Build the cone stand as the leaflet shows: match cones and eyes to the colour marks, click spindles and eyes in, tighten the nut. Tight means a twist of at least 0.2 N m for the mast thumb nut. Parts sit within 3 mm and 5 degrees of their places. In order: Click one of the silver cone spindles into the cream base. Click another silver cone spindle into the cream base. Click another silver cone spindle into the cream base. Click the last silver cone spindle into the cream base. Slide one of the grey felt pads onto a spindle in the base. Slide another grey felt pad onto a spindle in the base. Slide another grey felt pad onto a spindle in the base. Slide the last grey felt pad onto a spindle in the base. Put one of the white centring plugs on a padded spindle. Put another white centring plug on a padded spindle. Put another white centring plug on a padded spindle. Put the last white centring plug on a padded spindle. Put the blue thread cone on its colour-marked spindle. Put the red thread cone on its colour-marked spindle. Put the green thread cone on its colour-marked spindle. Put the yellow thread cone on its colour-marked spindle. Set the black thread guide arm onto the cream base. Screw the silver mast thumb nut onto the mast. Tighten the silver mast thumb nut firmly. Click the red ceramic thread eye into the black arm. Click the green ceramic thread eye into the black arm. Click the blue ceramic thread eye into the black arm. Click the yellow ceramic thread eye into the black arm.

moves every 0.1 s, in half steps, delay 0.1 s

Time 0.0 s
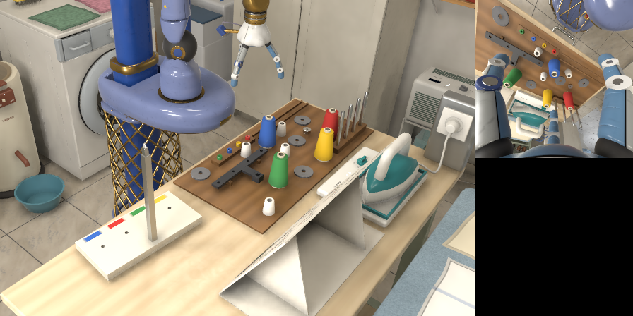C536 R519668579500600499561501580142t500418647i571541647m429541647e463593635

hold
R500494500
R500480500e500482500
R500462500e500464500
R500452500e500454500
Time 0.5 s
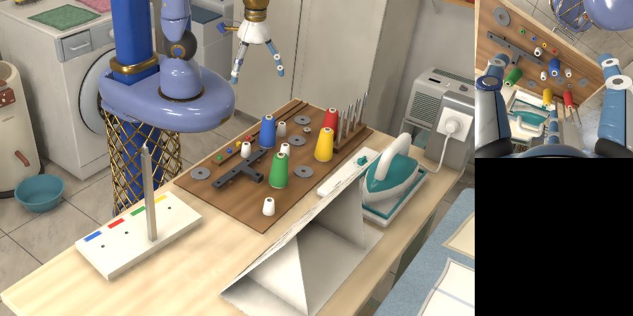C536 R519665579500600499561501580142t500418647i571541647m429541647e463592635

R500448500e500456500
R500452500e500456500
R500460500e500456500
R500472500e503458499
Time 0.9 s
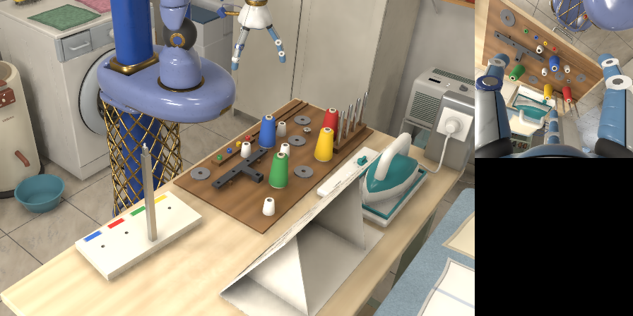C536 R519654579500600499561501580142t500418647i571541647m429541647e463583635

hold
hold
hold
hold
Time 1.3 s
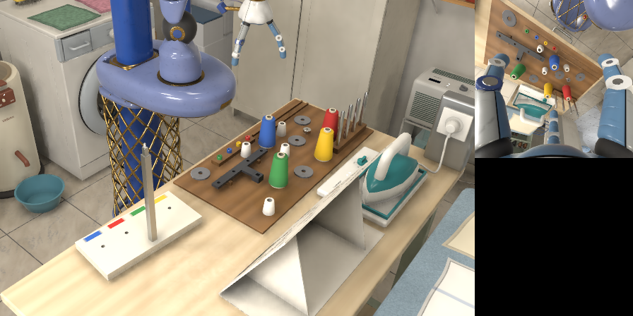C536 R519652579500600499561501580142t500418647i571541647m429541647e463577635

hold
B501499500
B508494500
B518487500
B525481500
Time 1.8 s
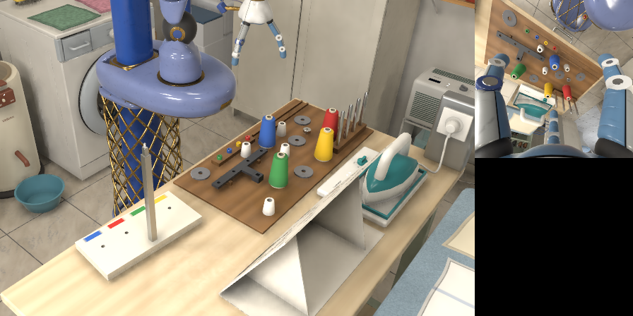C536 R519652578500600498561501580142t500418647i571541647m429541647e463578633

B525481500
B519487500
hold
hold
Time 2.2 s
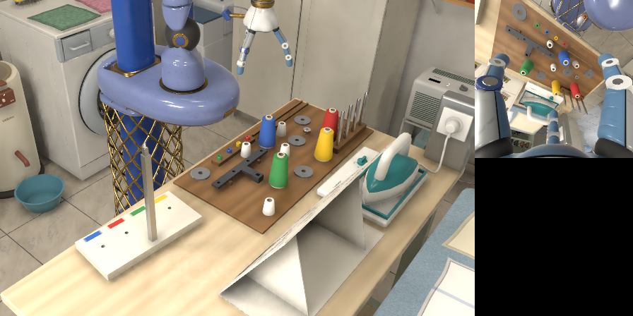C536 R523652566500600499561501580142t500418647i571541647m429541647e467578622

hold
hold
hold
hold
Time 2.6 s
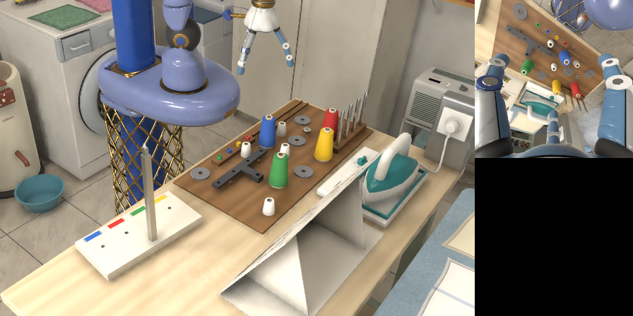C536 R523652566500600499561501580142t500418647i571541647m429541647e467578622

hold
hold
R523510503500514500500t500501500i499500500m501500500
R543520504500530500500t500507500i494497500m506497500
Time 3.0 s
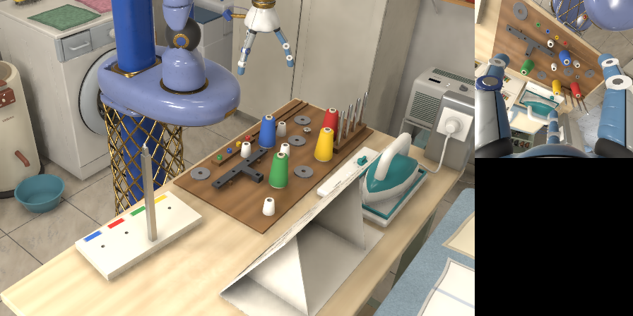C536 R523652566500600499561501580142t500418647i571541647m429541647e467578622

R554524506500538500500t500512500i490494500m510494500
R554522506500538500500t500511500i490494500m510494500
R549522506500536500500t500509499i491495499m509495499
R551524507500536500500t500506500i491495500m509495500
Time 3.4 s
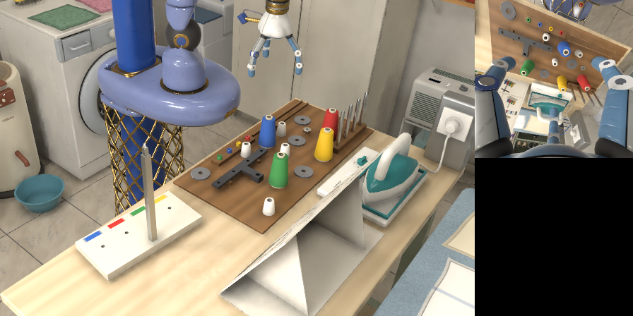C536 R533656568499600499578502562126t500429647i562536647m439536647e477578621

R552526505499536497500t500505500i491495500m509495500
R550524505499536497500t500505500i490494500m510494500
R550524505501536498500t500507500i490494500m510494500
R552524505500536500500t500508500i490494500m510494500
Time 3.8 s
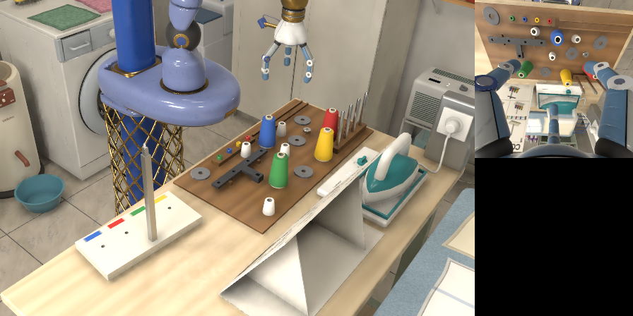C536 R544662569499600499592502540106t500436647i551530647m449530647e487580622

R554526506500536500500t500508500i490494500m510494500
R553526508499536497500t500508500i490494500m510494500
R553524508499538497500t500508500i490494500m510494500
R552522505501538498500t500509500i489494500m511494500
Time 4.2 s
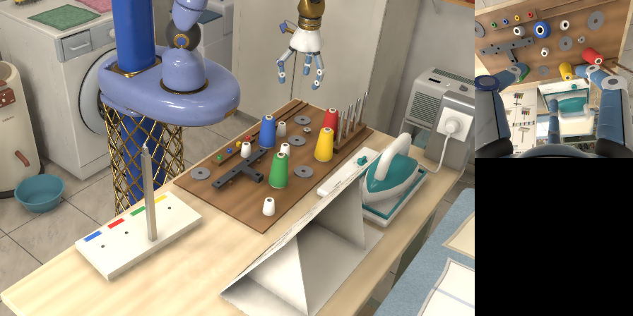C536 R556667571498600499599502514081t500446647i540523647m460523647e499583622

R552522505500536500500t500509500i489494500m511494500
R554524506500536500500t500512500i489494500m511494500e550526509
R551524507499536497500t500512500i489494500m511494500e548526510
R551524507499536497500t500512500i495497500m505497500
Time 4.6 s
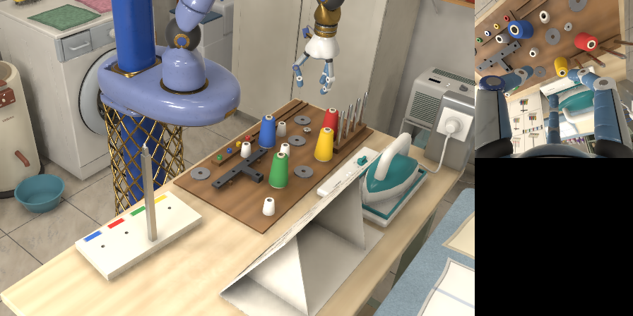C536 R567672572498600500599502487055t500457647i527516647m473516647e509588623

R551524507501536498500t500512500i495497500m505497500
R551524507501536498500t500512500
R549522506500536500500t500505498i491494496m509494496
R545520505498536499500t500502500i499499500m501499500
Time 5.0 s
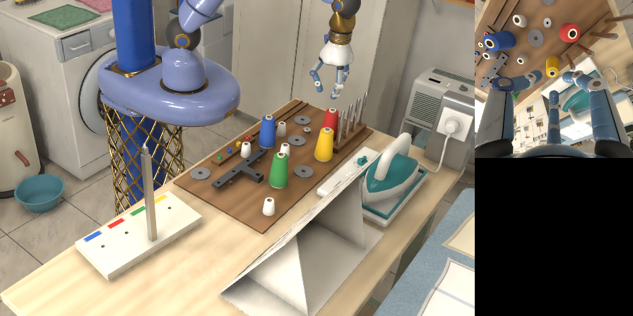C536 R579677574498600500592502461035t500472647i521512647m479512647e519594624

R535518503499532497500t500503499i498499499m502499499
R526518504501526498500t500511497i491495496m509495496
R520530504501516498500t500501501i502502501m498502501
R521542502t500500501
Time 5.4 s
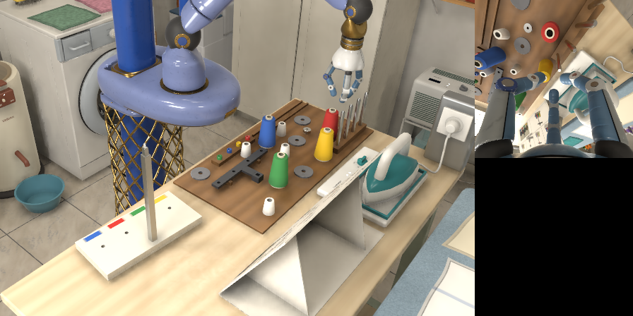C536 R587681575498600500581502441024t500477645i516509645m484509645e526600624

R514530501t500496502i507504503m493504503
hold
R499500502
R497500501500500500500
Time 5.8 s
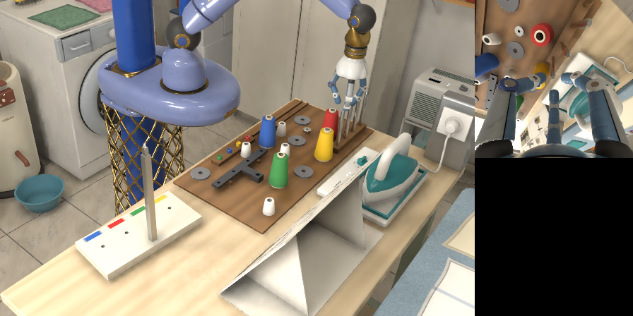C536 R590687575499600500579501439029t500477646i519511647m481511647e529603624

R500502500
R499516497
R497532497
R497550497
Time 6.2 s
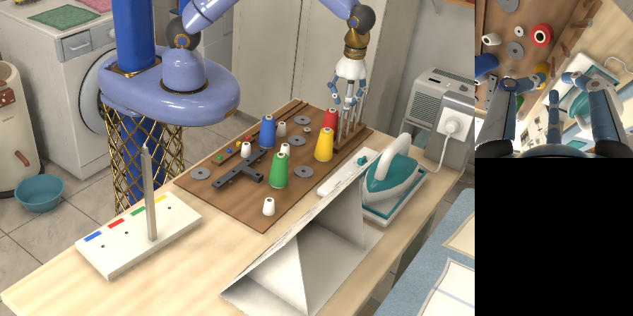C536 R590688575499600500579501439029t500477647i519511647m481511647e529603623

R499560497e518520503
R498562499e520524504
R499558502
R499544502
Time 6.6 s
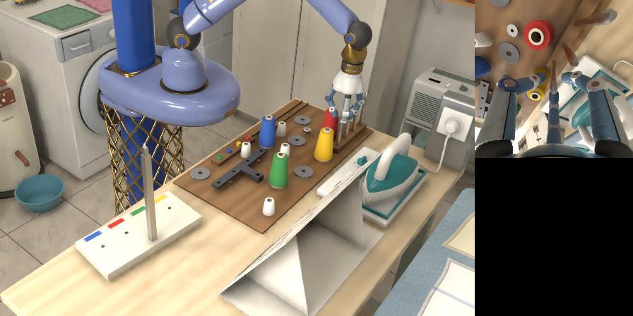C536 R590700575498600501579502439029t500477647i519511647m481511647e533607623

R500528500
R498514499
R498504499
hold
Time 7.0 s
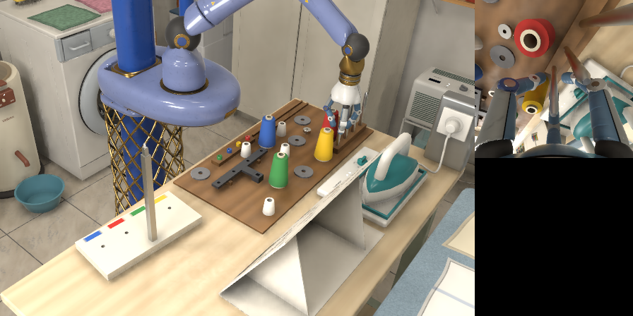C536 R590707575498600500579501439029t500477647i519511647m481511647e535610623

Rt500503500i497498500m503498500
Rt500505500i495497500m505497500
hold
Rt500505500i495497500m505497500
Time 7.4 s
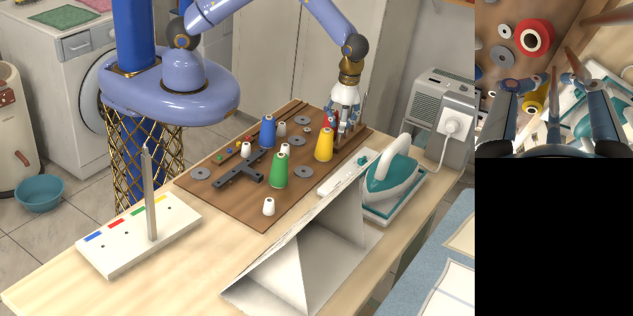C536 R590707575499600500579501439023t500480647i517510647m483510647e535610623

Rt500505500i495497500m505497500
Rt500505500i495497500m505497500
Rt500505500i495497500m505497500
Rt500505500i495497500m505497500
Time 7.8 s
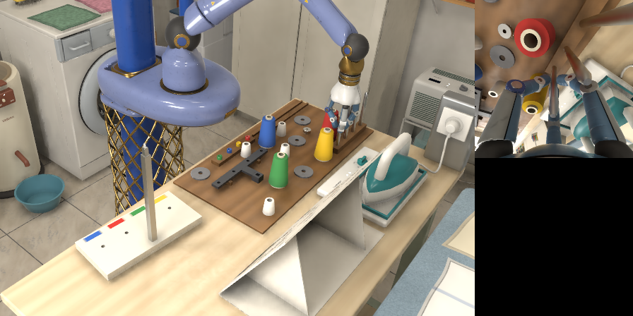C536 R590707575499600500579501439011t500486647i511507647m489507647e535610623

Rt500501500i498499499m502499499
Rt500504497i493496495m507496495
Rt500509494i487492491m513493491
Rt500512493i484491489m516491489
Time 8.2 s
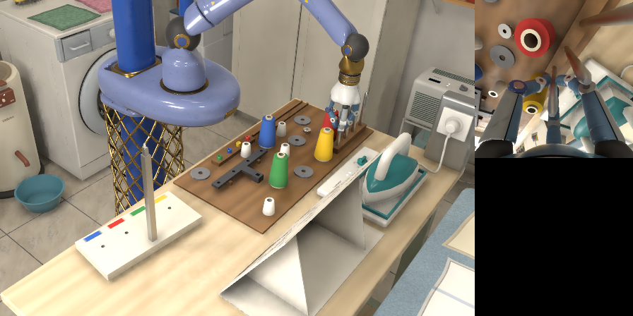C536 R590707575499600500579501439008t500487647i510506647m490506647e535610623

Ri485492491m515492491
R500496500
R500494500
R500488500
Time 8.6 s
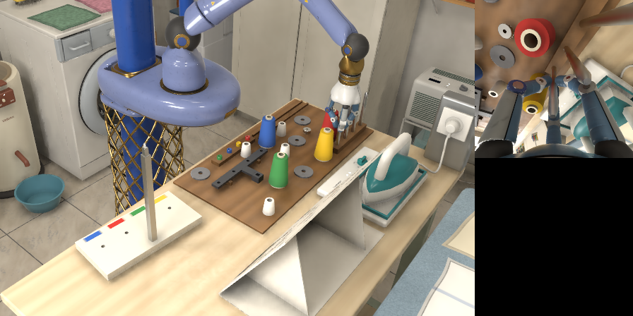C536 R590707575499600500579501439007t500488646i509505646m491505646e535610623

R500482500
R498472499
R498464499
R500472500
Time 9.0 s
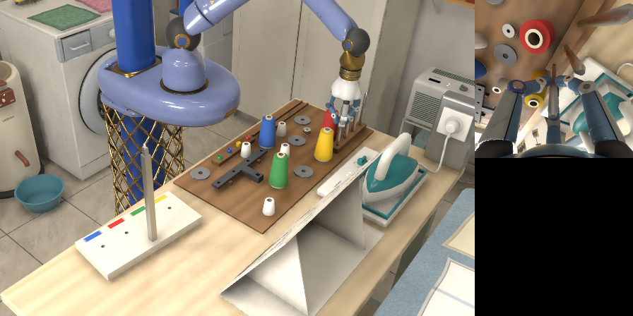C536 R589702575499600500579501439007t500488646i509505646m491505646e533608623

hold
hold
hold
R500464500
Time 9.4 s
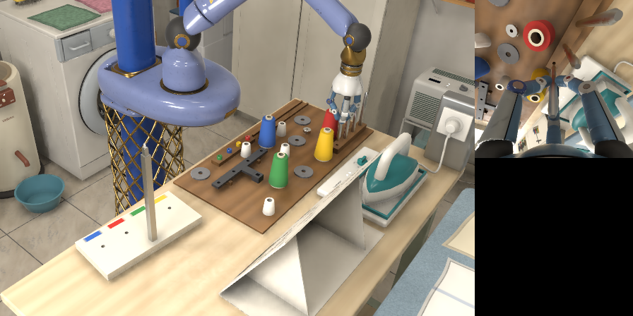C536 R590700575499600500579501439007t500488646i509505646m491505646e532607623

R498428499
R490404494
R478402485
R455426472499494502500e465466495
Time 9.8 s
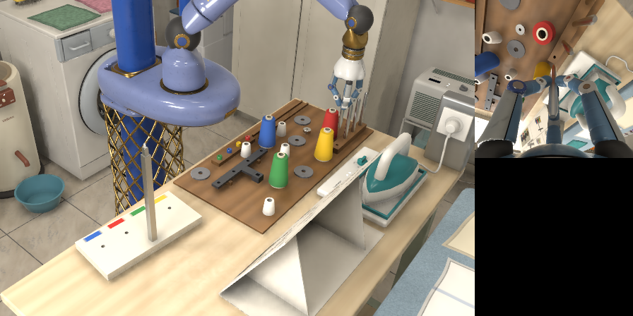C536 R588685574499600500579501439007t500488646i509505646m491505646e528603623

R432456460500486500500e462466492
R415484454502482501500
R408498451501482503500
R403508447499482502500
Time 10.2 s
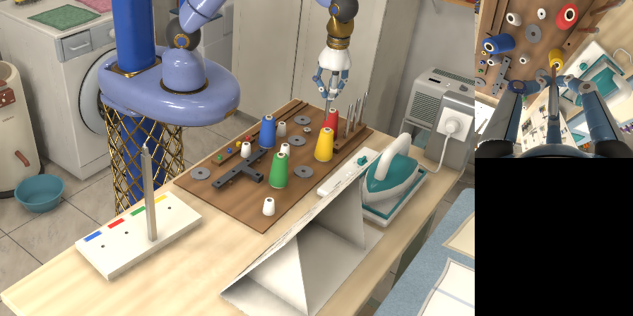C536 R573677566499600501585501447007t500488646i509505646m491505646e520595622

R401510446499482502500
R405512447499482502500
R407512446500482500500
R406512444500482500500
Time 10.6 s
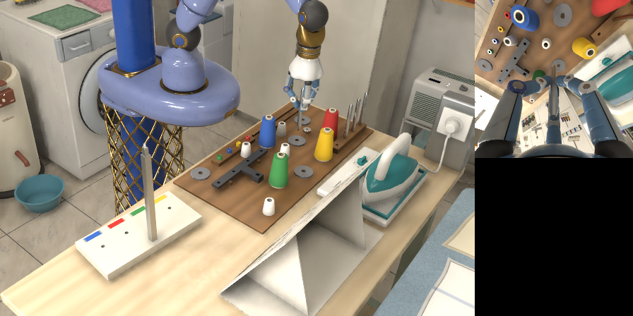C536 R553679554499600500591501459007t500488646i509505646m491505646e510590617

R402510442499482502500e478492474
R402510444499482502500e482494476
R404510445499484502500
R404510443499484502500i486491491m514491491
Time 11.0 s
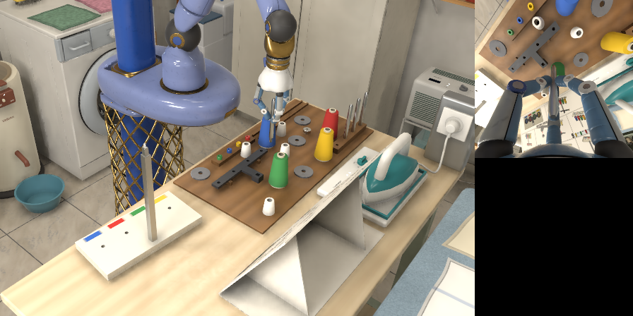C536 R532682543499600500596501471007t500488646i509505646m491505646e505587611

R407508442500482500500
R404508443500482500500
R402508442499482502500
R402508444499482502500
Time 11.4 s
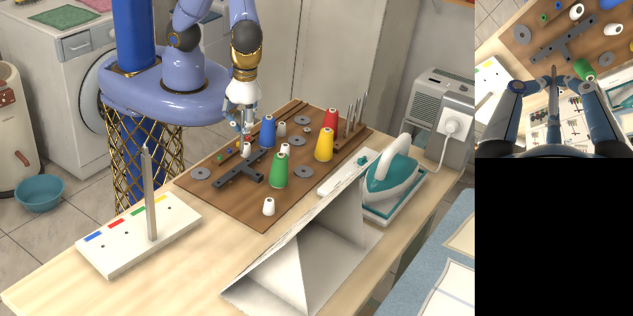C536 R512684531499600500599501483007t500488646i510505646m491505646e500587603

R402508444499482502500
R403510447498484499500e484516453
R403512447498484499500
R401514446499482502500
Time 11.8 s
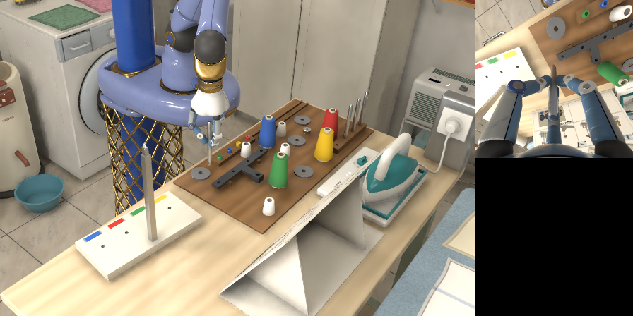C536 R491686519499600500600501496007t500488646i510505646m491505646e496590593

R401514446499482502500
R401512446497482501500
R402510444497482501500
R403512440498482499500
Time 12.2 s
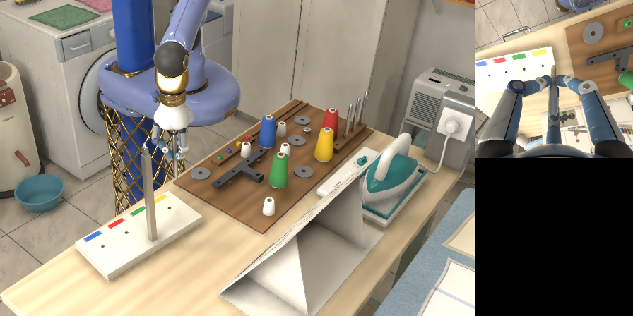C536 R470689507499600500600501510007t500488646i510505646m491505646e490595580

R407514437498480499500e459546434
R410514434499480502500
R422514431499484502500
R448514415497490501500
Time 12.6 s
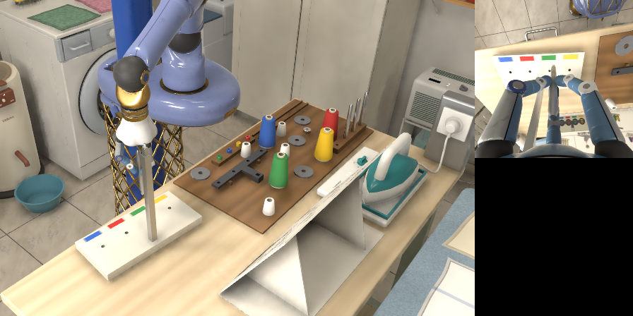C536 R450692494499600500597501523007t500488646i510505646m491505646e481605567

R474516404
R496528417
R508540443
R509536471
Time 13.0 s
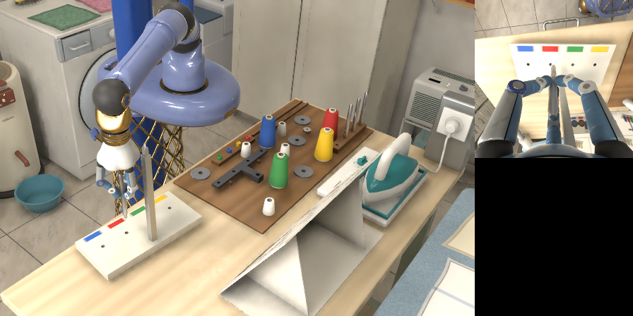C536 R445697477498600500596501526007t500488646i510505646m491505646e471622553

R506522490
R503508499
hold
hold
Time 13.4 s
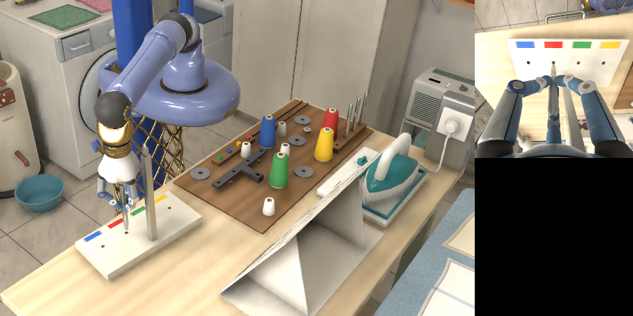C536 R446701474498600499597502526007t500488646i510505646m491505646e470628550

hold
hold
R499504502
R496508505
R496510505i486493492m513491492
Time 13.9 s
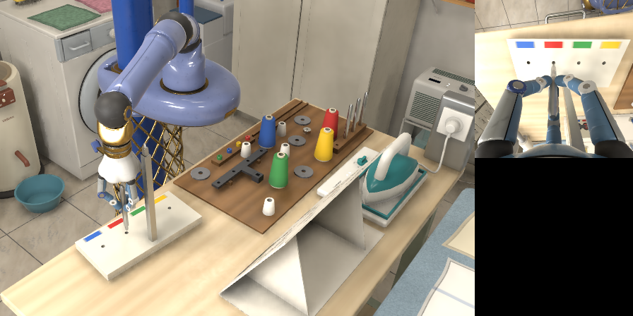C536 R445701475498600499597502526007t500488646i510505646m491505646e470627551

R497510501
R501510498
R501508498
R500506500
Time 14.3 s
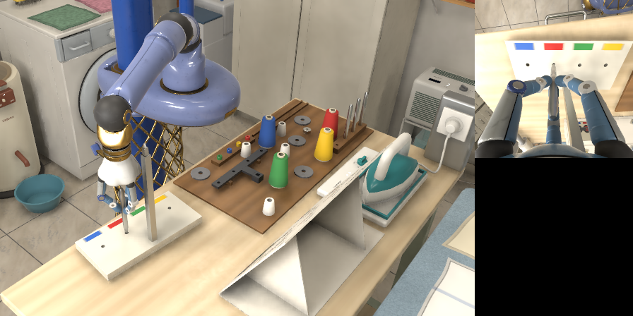C536 R445704475499600499597502526007t500488646i509505646m490505646e470628550

R499506502
R499506502
R500506500
hold
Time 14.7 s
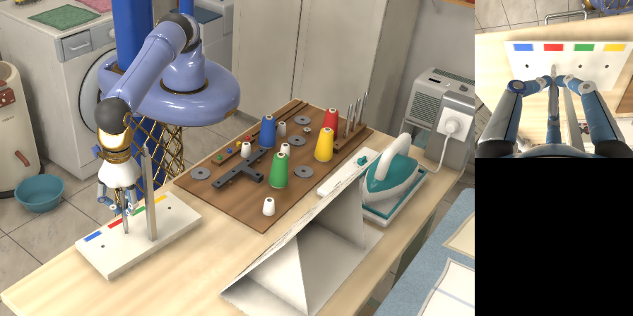C536 R445705475499600499597502526007t500488646i509505646m490505646e470628550

hold
hold
R500504500
R500510500
R500512500
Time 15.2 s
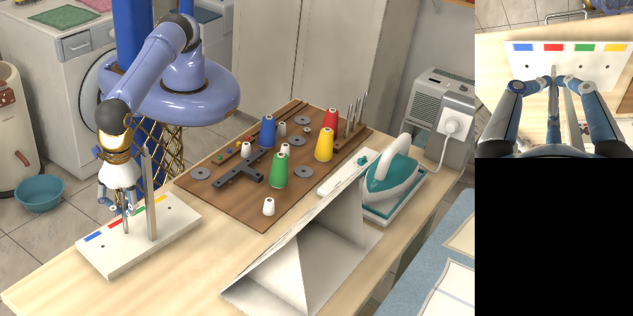C536 R445706475498600499597502526007t500488646i509505646m490505646e470628550

R499512502
R499512502
R499512502
hold
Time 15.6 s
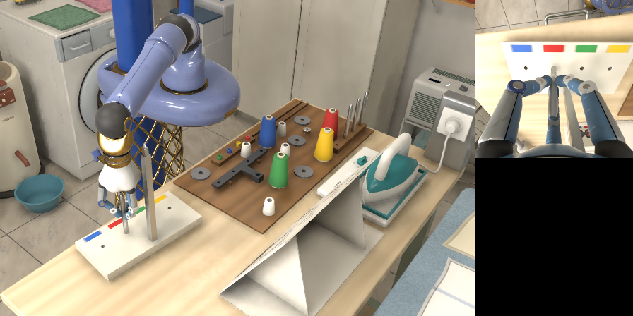C536 R445708475498600499597502526006t500488646i509505646m490505646e470629550

hold
R498502499
R498494499
hold
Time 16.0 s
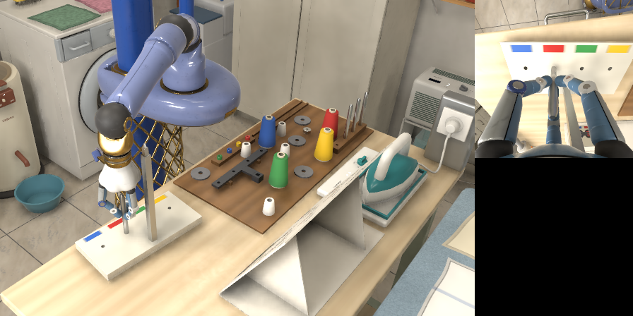C536 R445708475499600499597502526006t500488646i509505646m490505646e470629550

R500496500
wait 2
Rt500506497i493496496m507495496
Rt500500499i499500500m501500500
Rt500499500i501500500m499500500
Rt500498500i501501500m499501500
Rt500498500i501501499m498501499
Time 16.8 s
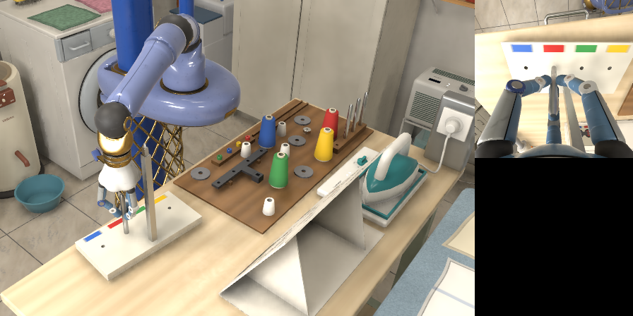C536 R445707475498600499597502526011t500486646i511507647m489507647e470629550

Rt500497500i502501499m498501499
Rt500491500i509505499m492505499
Rt500493500i508504500m492504500
Rt500495501
Rt500498501
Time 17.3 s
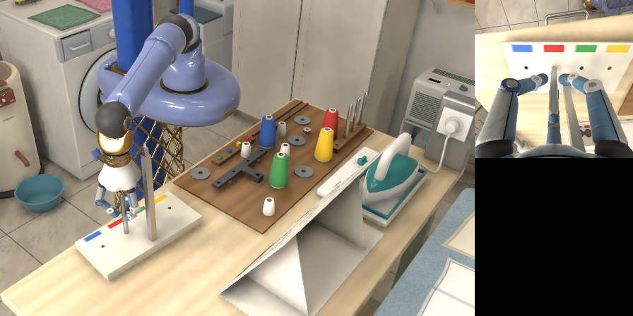C536 R445707475498600499597502526024t500479646i517510646m483510646e470629550

hold
hold
R500466500
R499428502
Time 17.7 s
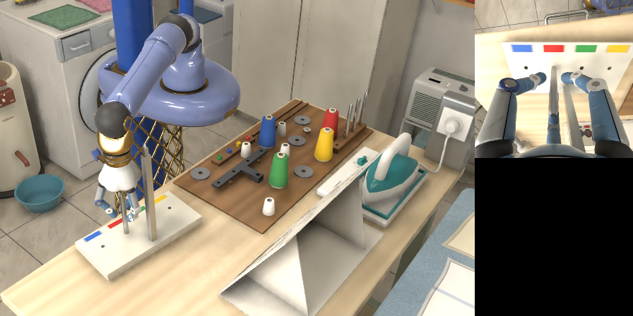C536 R445707475498600499597502526029t500477647i519511646m480511646e470629550

R499402508
R497400518e501460520
R496414543e516436536
R497442572e530416555
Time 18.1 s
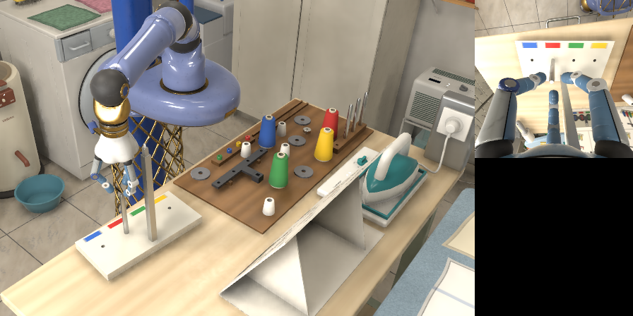C536 R445690477498600499597502526029t500477647i519511646m480511646e470622553

R523470589e546410570
R555488590e552418574
R581496579502496501500e551434572
R591498570503494499500e546448568
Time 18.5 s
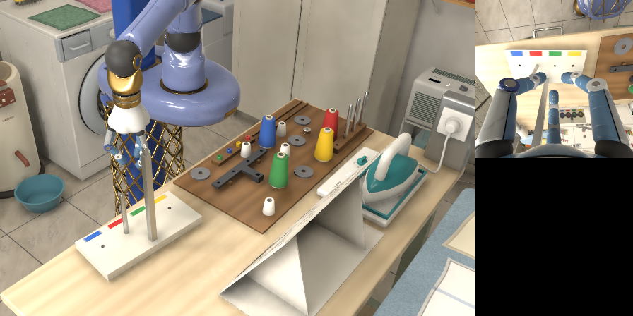C536 R449682493499600498597502526029t500477647i519511646m480511646e478604567

R593500565503492499500
R594502561502494501500
R598502558502494501500
R597502553
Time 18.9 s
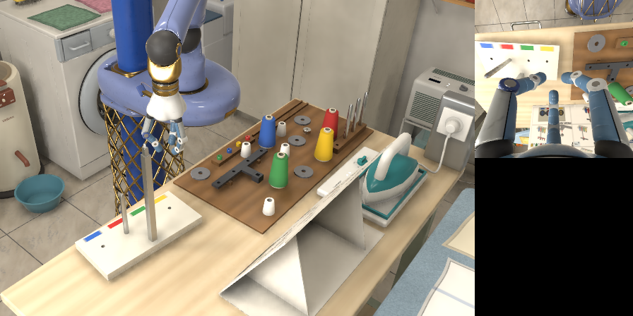C536 R471682508499600498595502531029t500477647i519511646m480511646e487593582

R597500553503496499500
R598500558502494501500
R597500560502494501500
R594502556503496499500e520488542
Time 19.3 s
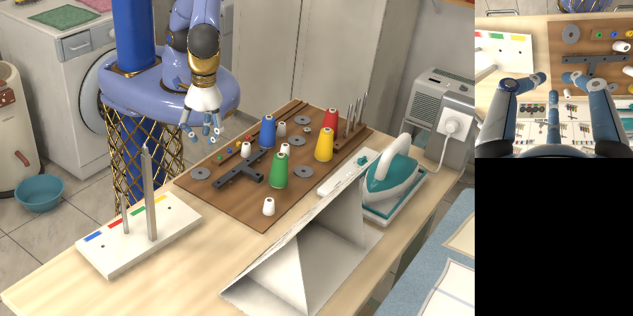C536 R491682520498600498594502534029t500477647i519511646m480511646e491588593

R593502558503496499500
R593500558501496498500
R593498558500494500500
R592498560
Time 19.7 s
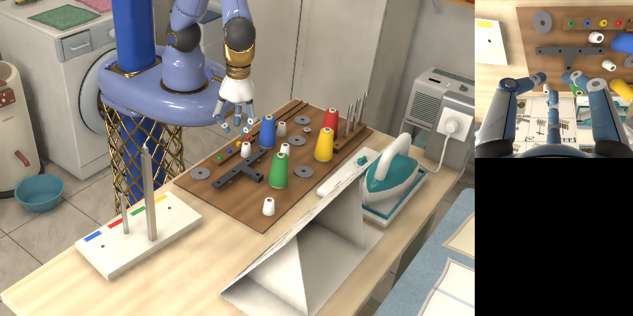C536 R511682532499600498593502537029t500477647i519511646m480511646e494585602

R597500560503496499500
R596500562501494498500
R596500562501494498500
R593500558501496498500
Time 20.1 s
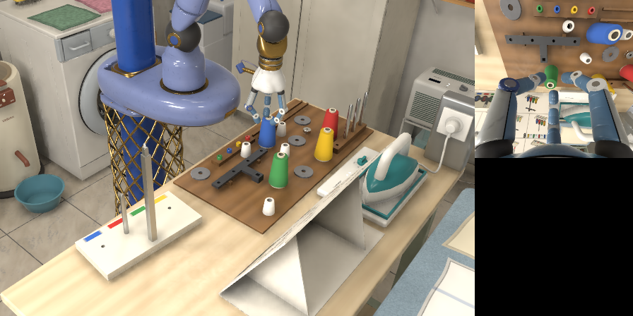C536 R529682543499600498592502540029t500477647i519511646m480511646e497585608

R595500559503496499500e535510520
R595498559502494501500
R597498560500494500500
R596500557501496498500
